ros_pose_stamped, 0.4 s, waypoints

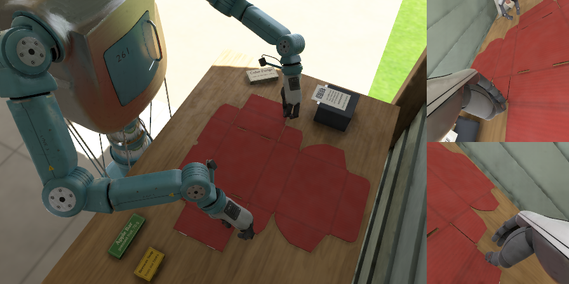R 540 -223 825, -1 0 -100, 100 0 -1, 23, tips 16 26 125, 21 64 126, 4 64 126. L 530 221 822, -1 -1 -100, -62 78 0, 0, tips 15 -43 122, 21 -53 124, 4 -56 124. Base. Camera 635 -550 1689, -26 52 -81, 90 44 0
right_pose: {position: {x: 0.5399, y: -0.2234, z: 0.8248}, orientation: {x: -0.706, y: -0.708, z: 0.004, w: 0.002}}
right_gripper: {position: 0.0235}
right_thumb: {thumb_x: 0.0156, thumb_y: 0.0258, thumb_z: 0.1246}
right_index: {index_x: 0.0212, index_y: 0.0643, index_z: 0.1255}
right_middle: {middle_x: 0.0042, middle_y: 0.0643, middle_z: 0.1255}
left_pose: {position: {x: 0.5296, y: 0.2209, z: 0.8216}, orientation: {x: 0.331, y: -0.944, z: 0.002, w: 0.005}}
left_gripper: {position: 0.0000}
left_thumb: {thumb_x: 0.0153, thumb_y: -0.0428, thumb_z: 0.1224}
left_index: {index_x: 0.0205, index_y: -0.0529, index_z: 0.1242}
left_middle: {middle_x: 0.0041, middle_y: -0.0560, middle_z: 0.1238}
base: {forward: 0.0000, left: 0.0000, turn_left: 0.000}

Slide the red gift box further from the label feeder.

right_pose: {position: {x: 0.5512, y: -0.2173, z: 0.8020}, orientation: {x: -0.706, y: -0.708, z: 0.002, w: 0.001}}
right_gripper: {position: 0.0087}
right_thumb: {thumb_x: 0.0155, thumb_y: 0.0337, thumb_z: 0.1246}
right_index: {index_x: 0.0212, index_y: 0.0568, index_z: 0.1255}
right_middle: {middle_x: 0.0042, middle_y: 0.0568, middle_z: 0.1255}
left_pose: {position: {x: 0.5572, y: 0.2447, z: 0.8038}, orientation: {x: 0.339, y: -0.941, z: -0.001, w: 0.001}}
left_gripper: {position: 0.0034}
left_thumb: {thumb_x: 0.0150, thumb_y: -0.0372, thumb_z: 0.1250}
left_index: {index_x: 0.0211, index_y: -0.0559, index_z: 0.1256}
left_middle: {middle_x: 0.0041, middle_y: -0.0562, middle_z: 0.1255}
base: {forward: -0.0001, left: 0.0001, turn_left: 0.000}
